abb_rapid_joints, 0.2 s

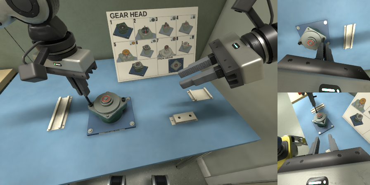R joints 138 73 -127 134 -47 45 143, 329 -117 206, 12 76 -64, 99 -16 0, 30. L joints 107 49 -90 125 106 -94 -116, 338 158 151, 0 0 -100, 22 97 0, 5. Torso joints 381. Base. Camera 118 -1 391, 66 0 -75, -1 -100 0
T_ROB_R: MoveAbsJ [137.9,73.0,-126.5,133.6,-46.7,44.7,143.3], vmax, fine, tool0;
T_ROB_R: g_MoveTo 29.6;
T_ROB_L: MoveAbsJ [106.5,49.0,-89.9,124.9,106.1,-93.8,-116.5], vmax, fine, tool0;
T_ROB_L: g_MoveTo 5.3;
Set_torso [380.5];
Set_base [0.0,0.0,0.0];

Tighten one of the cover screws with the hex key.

T_ROB_R: MoveAbsJ [137.9,73.0,-126.5,133.6,-46.6,44.8,143.2], vmax, fine, tool0;
T_ROB_L: MoveAbsJ [109.4,49.1,-93.2,124.9,107.0,-92.0,-90.6], vmax, fine, tool0;
T_ROB_L: g_MoveTo 0.0;
Set_base [-0.2,0.0,0.0];
